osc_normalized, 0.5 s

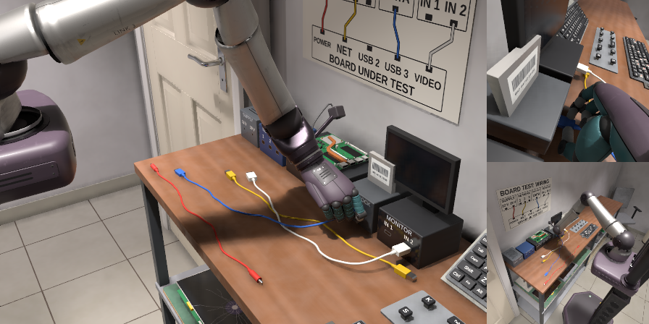R 626 -161 24, 36 -2 -93, -4 -100 0, 3, tips 16 34 105, 18 60 108, 6 45 63, -10 43 56, -22 42 51. Base. Camera 45 -872 637, 39 79 -47, 88 -47 -5

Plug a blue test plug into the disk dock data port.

[-0.033, -0.014, -0.003, 0.000, 0.000, 0.050, 1.00, 0.000, 0.000, 0.000, 0.000, 0.000, 0.000, 0.000, 0.000, 0.000, 0.000, 0.000, 0.000, 0.000, 0.000, 0.000, 0.002, 0.000, 0.001]
